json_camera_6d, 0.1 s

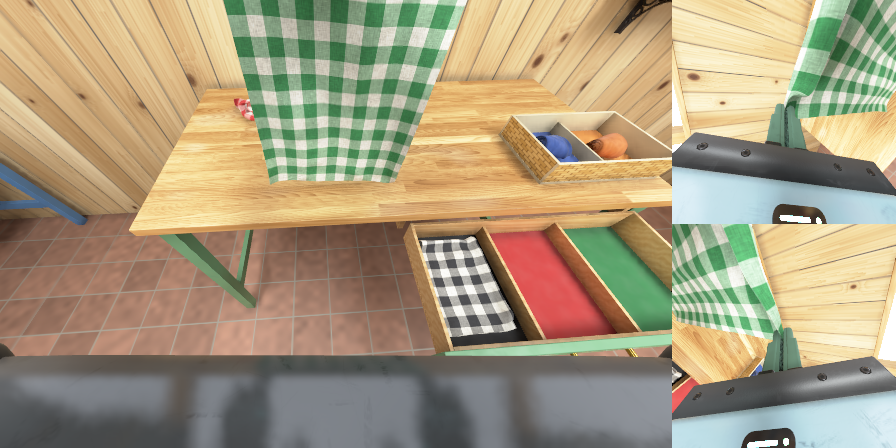R 164 -359 190, 0 -42 91, 0 -91 -42, 2. L -130 -361 193, 1 -42 91, 0 91 42, 2. Base. Head 0 55. Camera 1248, 0 -57 -82
{"right": {"position": [0.164, -0.359, 0.190], "rotation": [-1.000, -0.002, 0.004, 0.000, -0.908, -0.419], "gripper": 0.002}, "left": {"position": [-0.130, -0.361, 0.193], "rotation": [1.000, 0.003, -0.006, 0.000, 0.908, 0.420], "gripper": 0.002}, "base": [0.000, 0.000, 0.000], "head": [0.001, 0.960]}

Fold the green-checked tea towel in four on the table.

{"right": {"position": [0.165, -0.359, 0.191], "rotation": [-1.000, -0.001, 0.003, -0.001, -0.908, -0.419], "gripper": 0.000}, "left": {"position": [-0.129, -0.362, 0.195], "rotation": [1.000, 0.003, -0.005, -0.001, 0.908, 0.419], "gripper": 0.000}, "base": [-0.054, -0.004, 0.031], "head": [0.001, 0.960]}
